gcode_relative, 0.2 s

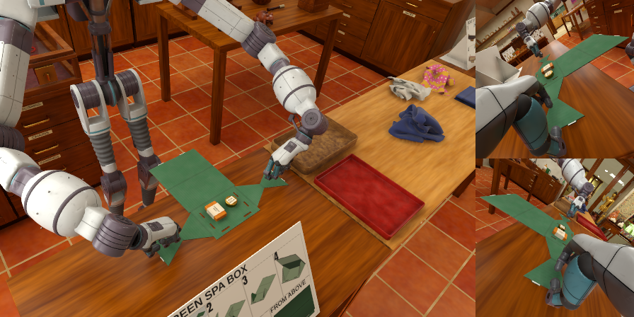R 670 -182 23, -1 10 -99, 0 99 10, 8, tips 25 38 132, 26 78 137, 8 54 88. L 652 325 20, 0 -10 -100, -7 99 -10, 28, tips 24 -25 133, 24 -92 135, 9 -54 93. Base. Camera 1220 -461 968, -52 52 -68, 64 76 9

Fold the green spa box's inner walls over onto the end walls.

T1 G91 G1 X0.1 Y0.0 Z-0.3 A0.0 B0.0 C0.0 S20.3
T1 M100 (thumb) -1.6 -15.1 2.8
T1 M100 (index) -2.1 13.7 -0.6
T1 M100 (middle) 0.0 0.1 3.9
T2 G91 G1 X0.0 Y0.0 Z0.0 A0.0 B0.0 C0.0 S28.7
